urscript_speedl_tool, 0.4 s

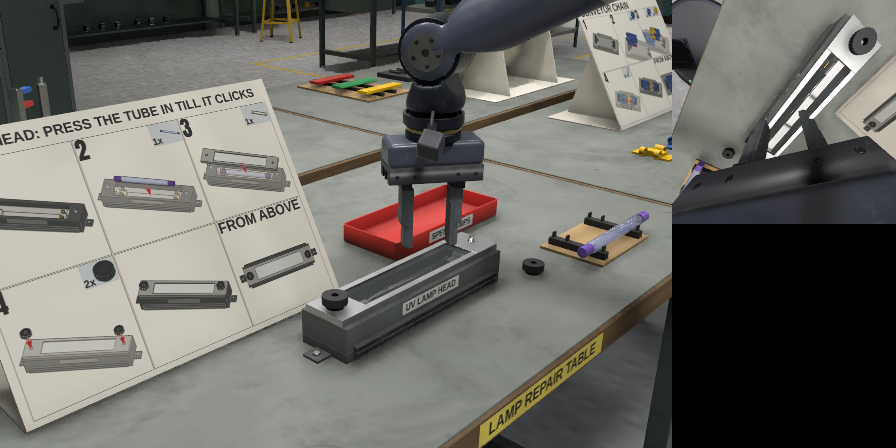R 111 359 862, 1 100 0, -99 1 -15, 44. Base. Camera 1316, 0 37 93, 100 0 0

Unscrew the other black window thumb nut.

speedl(in_tool([0.047, 0.085, 0.000, 0.00, 0.00, 0.73]), a=5)
rq_move(154)
set_base([0.000, 0.000, 0.000])
